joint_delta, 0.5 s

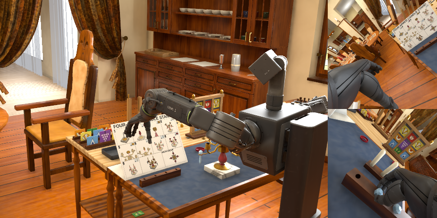R joints 89 94 -121 88 90 -21 2, 414 -576 79, 0 0 -100, 99 -13 0, 15, tips 13 25 105, 21 52 106, 5 53 106, -8 34 55, -18 33 50. L joints 52 126 -38 120 115 -58 6, 341 453 405, 0 0 -100, -100 0 0, 81, tips 13 10 103, 18 -89 104, 3 -90 105, -11 -90 102, -24 -88 86. Torso joints 762. Base. Camera -657 1361 918, 67 -69 -28, -71 -70 3

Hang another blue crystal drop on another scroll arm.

R509511517510491475502485t501508497i499495499m500495498r500500497l501500498 B500500500
